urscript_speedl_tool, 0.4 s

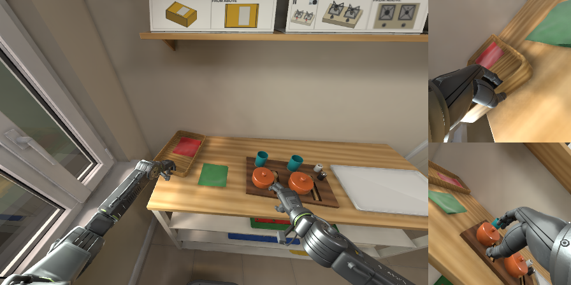R 226 510 256, -5 88 47, -9 -47 88, 52, tips 12 7 105, 20 72 105, 5 72 105, -9 34 55, -18 33 50. L -230 643 470, 3 99 10, -29 10 -95, 0, tips 13 -34 102, 20 -46 104, 3 -46 104, -8 -35 48, -18 -35 43. Base. Head 4 42. Camera 1529, 0 67 74, 100 0 0

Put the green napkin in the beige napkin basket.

speedl(in_tool([0.000, 0.000, 0.000, 0.00, 0.00, 0.00]), a=5) # right
rq_move(89) # right
set_thumb([0.000, 0.000, 0.000]) # right
set_index([0.000, 0.000, 0.000]) # right
set_middle([0.000, 0.000, 0.000]) # right
set_ring([0.000, 0.000, 0.000]) # right
set_little([0.000, 0.000, 0.000]) # right
speedl(in_tool([0.063, -0.027, 0.000, 0.00, -0.02, -0.23]), a=5) # left
rq_move(255) # left
set_thumb([0.000, 0.000, 0.000]) # left
set_index([0.000, 0.000, 0.000]) # left
set_middle([0.000, 0.000, 0.000]) # left
set_ring([0.000, 0.000, 0.000]) # left
set_little([0.000, 0.000, 0.000]) # left
set_base([0.000, 0.000, 0.000])
set_head([0.00, 0.00])
